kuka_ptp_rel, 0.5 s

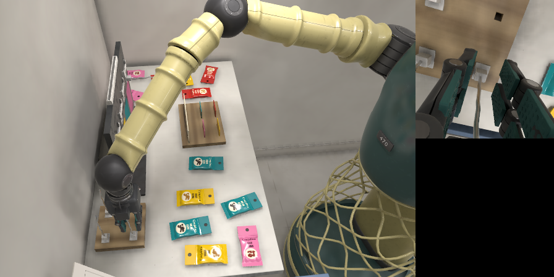R joints 109 13 46 70 124 63 -38, 913 -54 84, 0 0 -100, -98 19 0, 30. Torso joints 605. Base. Camera 836 439 951, -19 -63 -75, -96 28 0

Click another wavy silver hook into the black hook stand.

PTP_REL {A1 -0.14, A2 -0.04, A3 0.03, A4 -0.12, A5 0.03, A6 0.02, A7 -0.05}
GRIP(0.0)
